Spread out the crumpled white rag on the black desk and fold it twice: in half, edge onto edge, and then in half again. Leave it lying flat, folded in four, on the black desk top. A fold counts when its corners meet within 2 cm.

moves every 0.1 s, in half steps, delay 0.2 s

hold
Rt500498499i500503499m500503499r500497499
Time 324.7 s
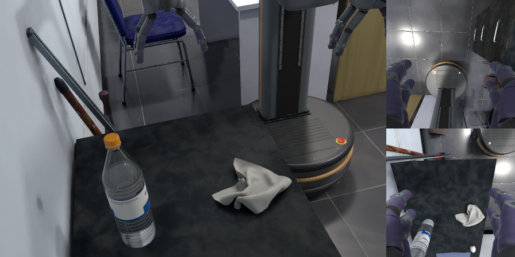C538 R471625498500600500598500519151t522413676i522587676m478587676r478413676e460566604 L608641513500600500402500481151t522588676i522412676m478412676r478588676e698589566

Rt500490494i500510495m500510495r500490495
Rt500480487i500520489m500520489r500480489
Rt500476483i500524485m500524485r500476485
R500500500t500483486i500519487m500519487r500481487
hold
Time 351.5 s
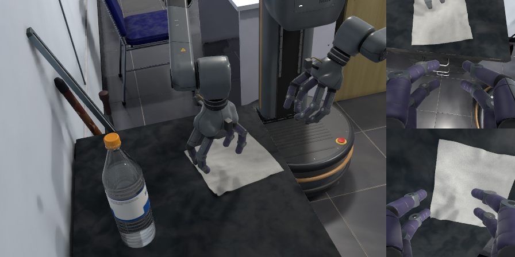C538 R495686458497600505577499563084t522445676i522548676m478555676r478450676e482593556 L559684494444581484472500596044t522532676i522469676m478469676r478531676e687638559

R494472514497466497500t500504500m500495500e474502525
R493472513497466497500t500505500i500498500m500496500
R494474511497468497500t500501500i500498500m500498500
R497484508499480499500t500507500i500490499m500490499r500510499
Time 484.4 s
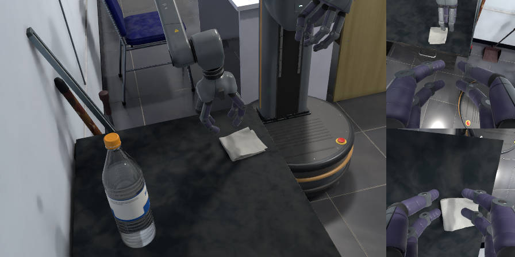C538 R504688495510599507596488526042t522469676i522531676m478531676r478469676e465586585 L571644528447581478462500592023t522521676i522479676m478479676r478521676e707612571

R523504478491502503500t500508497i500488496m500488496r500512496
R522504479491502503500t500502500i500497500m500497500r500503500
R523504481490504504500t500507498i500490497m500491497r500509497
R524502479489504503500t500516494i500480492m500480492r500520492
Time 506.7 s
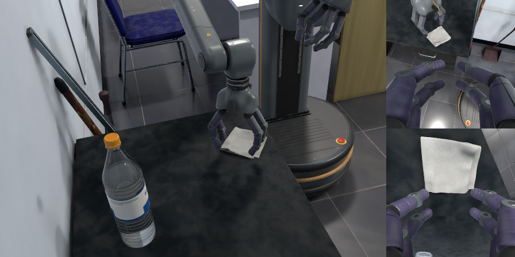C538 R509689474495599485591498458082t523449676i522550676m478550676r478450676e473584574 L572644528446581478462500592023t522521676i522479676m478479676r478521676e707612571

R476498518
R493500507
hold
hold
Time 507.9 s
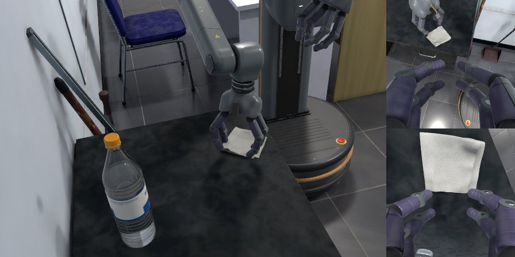C538 R511693471488598487590505458064t522457676i522541675m478541676r478459676e479582567 L572644528447581478462500592023t522521676i522479676m478479676r478521676e707612571

Rt500498500r500496500
R500500500i500505501
R500500500500498500500t500497500i500504500m500504500r500496500
R501504501501488501500i500503500
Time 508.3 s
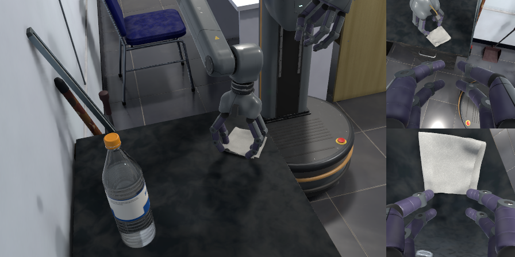C538 R511693471489598487591505458066t522457676i522542675m478542675r478458676e479583567 L571644528447581478462500592023t522521676i522479676m478479676r478521676e707612571

R504506504501480504500i500502500
R506506503501486504500
R503502500501494504500
R500502500501498504500
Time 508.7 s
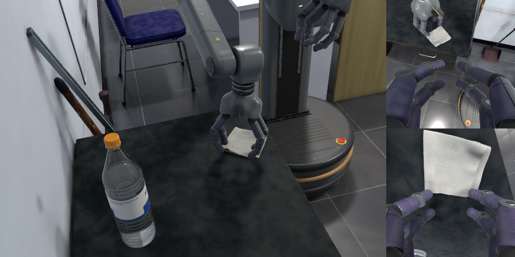C538 R512695471488598486594507467070t522456676i522545675m478544675r478456676e479583567 L571644528447581478462500592023t522521676i522479676m478479676r478521676e707612571

hold
hold
hold
R501504501497494491500
R503508503496486487500
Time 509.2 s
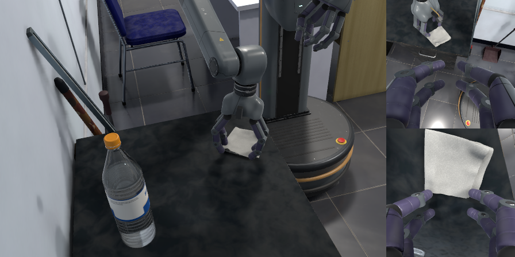C538 R511695471486598487594509468070t522455676i522545676m478544675r478456676e480582566 L571644528447581478462500592023t522521676i522479676m478479676r478521676e707612571

R500514503497488489500
R500516500497496491500
R501514499
R501512501500500500500t500498500i500502500m500502500r500497500
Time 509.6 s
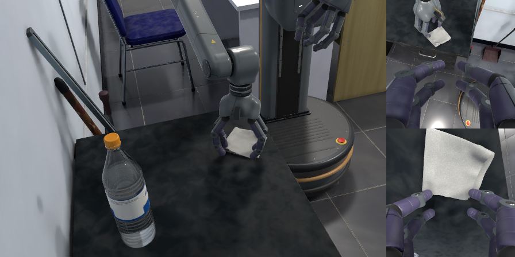C538 R512697472494599484597502474070t522455676i522545676m478544675r478456676e475586569 L571644528447581478462500592023t522521676i522479676m478479676r478521676e707612571

Rt500498500
Rt500496501i500505501m500504501r500496501
Rt500495500i500506501r500497500
Ri500507501r500498500
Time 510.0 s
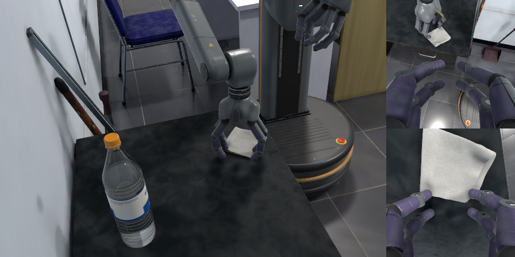C538 R512698471496599484597500475072t522454676i522545675m478547676r478453676e475587569 L571644528447581477462500592023t522521676i522479676m478479676r478521676e707612571

Rt500496500i500507501m500501500
Rt500496501i500510501m500503500r500498500
Rt500496501i500510501r500498500
Rt500496500i500511501m500503500r500497500
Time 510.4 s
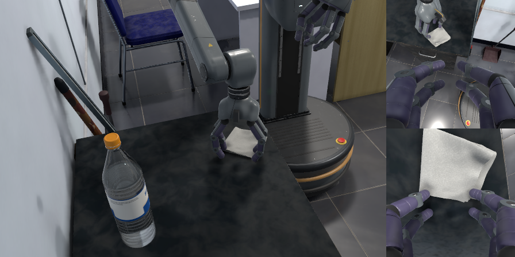C538 R512698471496599484597500475078t522450676i522547676m478549676r478451676e474587569 L571644528447581478462500592023t522521676i522479676m478479676r478521676e707612571

R500498500i500510500
R500486500t500500499r500498500
R500470500i500502500m500499500r500502500
R497458503t500506500i500489500m500491499r500509500
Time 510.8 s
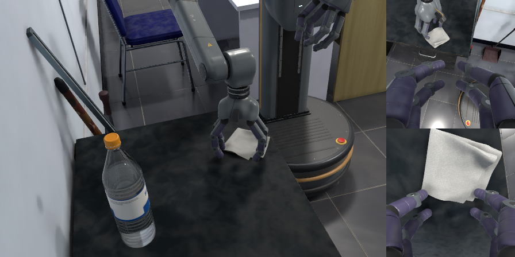C538 R512697471496599484597500475093t522446676i522558676m478552676r478448676e474587569 L571644528447581478462500592023t522521676i522479676m478479676r478521676e707612571

R484462512t500511500i500479499m500483498r500517499
R468472522t500500501i500497500m500503500r500497500e472506535
R463482525t500496500i500504500r500491500e467512540
R466492525e474512533
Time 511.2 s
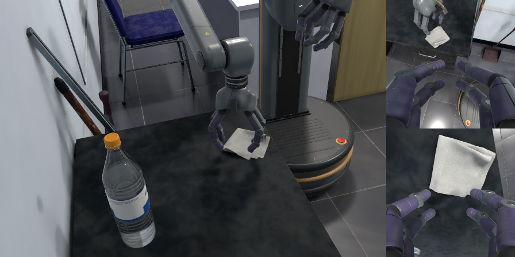C538 R509689474496598483597500475072t522453676i522544676m478541675r478459676e471586575 L572644528446581478462500592023t522521676i522479676m478479676r478521676e707612571

R481498515e487506518
Re497502503
R500500500
hold
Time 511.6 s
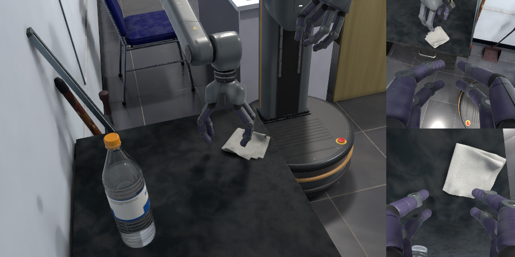C538 R504688477496599483597500475085t522448676i522552676m478552676r478448676e467588580 L571644528446581478462500592023t522521676i522479676m478479676r478521676e707612571

R500500500501494501500t500504500i500496500m500496500r500504500
R500500500501458507500t500512500i500488500m500488500r500512500e492516500
R500500500503420514500t500512500i500488500m500488500r500512500
R500500500505402517500t500512500i500488500m500488500r500512500e489524503
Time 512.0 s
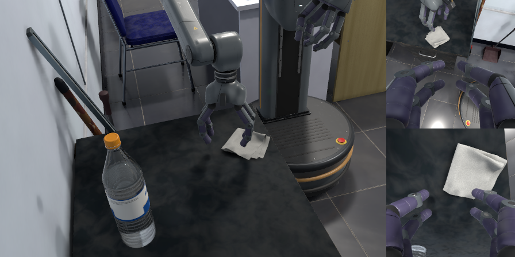C538 R504688477496599484599502488076t522453676i522548676m478548676r478452676e466589580 L571644528446581478462500592023t522521676i522479676m478479676r478521676e707612571

R501500501505400517500t500512500i500488500m500488500r500512500
R500498500504400516500t500512500i500488500m500488500r500512500
R500498500504402516500t500512500i500488500m500487500r500512500
R520500498504424510500t500502499i500497499m500497499r500502499
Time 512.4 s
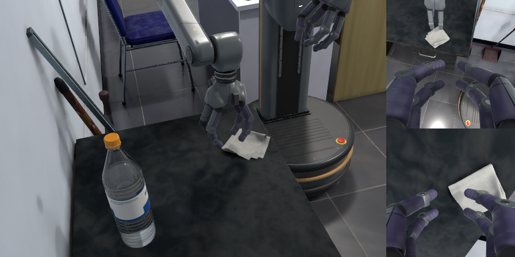C538 R504689477496599484585512552048t522467676i522534676m478534676r478466676e464593580 L571644528447581478462500592023t522521676i522479676m478479676r478521676e707612571

R548502495506456497500t500511497i500484495m500483495r500516496
R565502493504474490500t500503500i500496500m500496500r500504500
R568502493506478489500
R568502493506478489500t500505499i500492498m500492498r500508498
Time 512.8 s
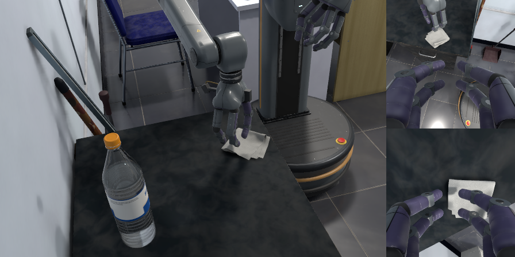C538 R513689476502599487548511587021t522479674i522520674m478519674r478480674e466594577 L571644528447581478462500592023t522521676i522479676m478479676r478521676e707612571

R567502492506478486500t500499501i500501501m500502501r500499501
R567502492506478486500m500503501
R565502493506480489500
R547506494503486492500t500499500
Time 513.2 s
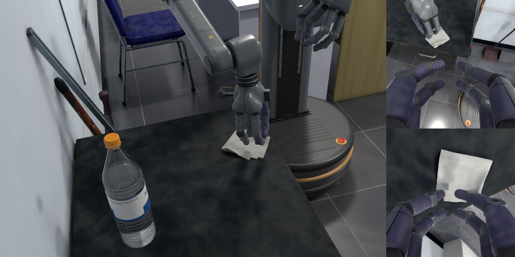C538 R528689475512599493532502595023t522478676i522520675m478520675r478480675e472593569 L571644528447582477462500592023t522521676i522479676m478479676r478521676e707612571

R520510498
R501510501
R499508501
hold
